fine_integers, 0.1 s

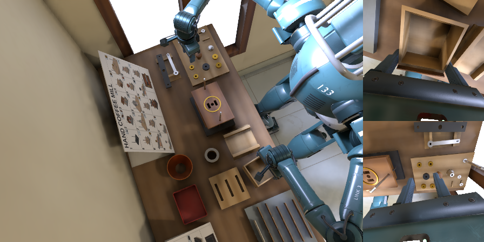R 410 -335 193, 0 0 -100, 14 -99 0, 44. L 288 169 46, 0 -1 -100, 18 -98 1, 96. Base. Camera 576 260 1241, -3 -31 -95, -93 37 -9
40965,-33463,19271,31339,2181,5,4428,28832,16938,4606,31226,2893,-31,9644,0,0,0

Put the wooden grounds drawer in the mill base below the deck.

40965,-33467,19274,31338,2180,6,4428,28753,16876,5106,31224,2883,-28,8006,-17,-16,-1
